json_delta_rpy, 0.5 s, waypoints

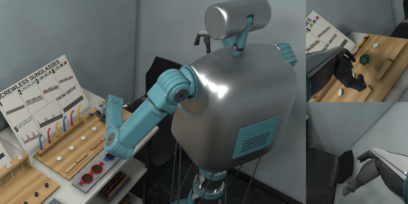R 485 -201 309, 0 0 -100, 100 0 0, 96, tips 15 -12 123, 21 106 124, 4 106 125. L 439 349 48, 0 -1 -100, -97 -24 0, 31, tips 16 -15 108, 16 -79 109, 6 -43 74. Base. Camera -757 772 1264, 66 -38 -65, -45 -89 7

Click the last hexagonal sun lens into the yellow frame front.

{"right": {"position": {"x": -0.1, "y": -0.1, "z": -0.1}, "rotation": {"roll": 0.1, "pitch": 0.0, "yaw": 0.0}}, "left": {"position": {"x": 38.2, "y": -17.3, "z": -4.6}, "rotation": {"roll": -0.1, "pitch": -0.2, "yaw": -0.3}, "thumb": {"thumb_x": 0.0, "thumb_y": 0.1, "thumb_z": 0.0}, "index": {"index_x": 0.0, "index_y": -0.2, "index_z": 0.0}, "middle": {"middle_x": 0.0, "middle_y": 0.0, "middle_z": -0.3}}}
